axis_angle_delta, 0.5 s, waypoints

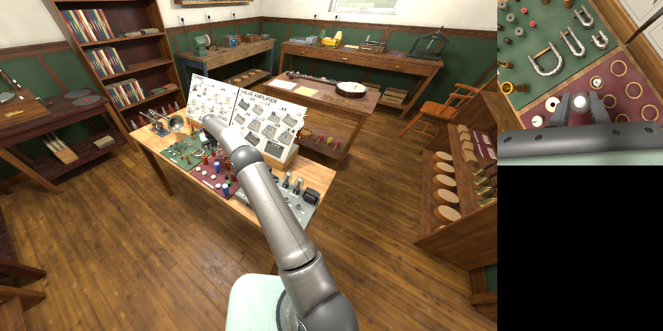R 730 422 117, 36 20 -91, 49 -87 0, 29. Head 5 46. Camera 13 156 718, 70 6 -72, 8 -100 0

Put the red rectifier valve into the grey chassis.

position: -2.5 -3.4 5.7; rotation: -0.03 -0.02 -1.00 13.5; gripper: 2.1
head: -0.1 0.0
